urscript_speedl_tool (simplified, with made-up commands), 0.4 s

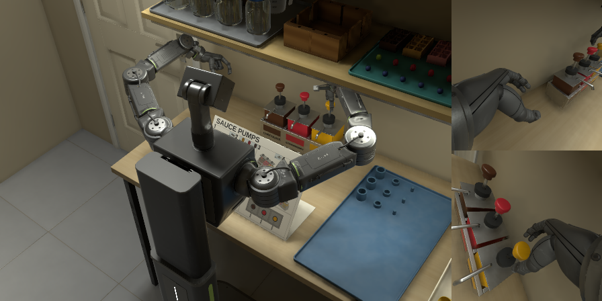R 318 1133 1523, 2 100 0, 5 -1 100, 58, tips 12 4 105, 20 75 106, 5 75 106, -9 34 55, -18 33 50. L -82 1148 1778, 39 77 -51, -80 0 -60, 49, tips 13 -8 104, 20 -70 106, 5 -70 106, -8 -34 55, -18 -33 50. Base. Camera 1391, -4 66 75, 100 6 0

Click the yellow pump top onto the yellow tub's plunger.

right: speedl(in_tool([-0.021, -0.017, -0.034, 0.01, 0.03, 0.00]), a=5)
right: rq_move(0)
right: set_thumb([0.000, -0.022, -0.005])
right: set_index([0.000, 0.020, -0.002])
right: set_middle([0.000, 0.023, -0.001])
right: set_ring([0.000, 0.000, 0.000])
right: set_little([0.000, 0.000, 0.000])
left: speedl(in_tool([0.000, 0.000, 0.000, 0.00, 0.00, 0.00]), a=5)
left: rq_move(101)
left: set_thumb([0.000, 0.000, 0.000])
left: set_index([0.000, 0.000, 0.000])
left: set_middle([0.000, 0.000, 0.000])
left: set_ring([0.000, 0.000, 0.000])
left: set_little([0.000, 0.000, 0.000])
set_base([0.000, 0.000, 0.000])
